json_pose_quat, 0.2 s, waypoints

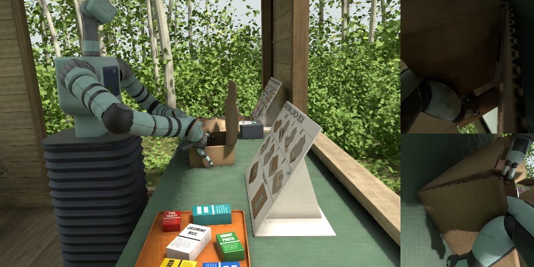R 486 -129 18, 43 4 -90, -8 100 1, 22, tips 9 9 103, 19 42 103, 4 44 104. L 488 124 46, 83 26 -49, -27 96 5, 0, tips 11 -32 104, 18 -41 104, 2 -43 105. Base. Camera 556 -1359 434, -8 97 -24, 100 7 -6
{"right": {"position": [0.486, -0.129, 0.018], "rotation": [0.223, -0.040, 0.974, 0.012], "gripper": 0.022, "thumb": [0.009, 0.009, 0.103], "index": [0.019, 0.042, 0.103], "middle": [0.004, 0.044, 0.104]}, "left": {"position": [0.488, 0.124, 0.046], "rotation": [0.494, -0.108, 0.858, 0.090], "gripper": 0.000, "thumb": [0.011, -0.032, 0.104], "index": [0.018, -0.041, 0.104], "middle": [0.002, -0.043, 0.105]}, "base": [0.000, 0.000, 0.000]}

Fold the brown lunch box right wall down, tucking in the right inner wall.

{"right": {"position": [0.487, -0.133, 0.001], "rotation": [0.256, -0.042, 0.966, 0.016], "gripper": 0.007, "thumb": [0.010, 0.009, 0.103], "index": [0.017, 0.033, 0.097], "middle": [0.004, 0.044, 0.103]}, "left": {"position": [0.493, 0.125, 0.038], "rotation": [0.503, -0.110, 0.852, 0.095], "gripper": 0.001, "thumb": [0.018, -0.068, 0.084], "index": [0.015, -0.024, 0.094], "middle": [0.005, -0.030, 0.098]}, "base": [0.000, 0.000, 0.001]}
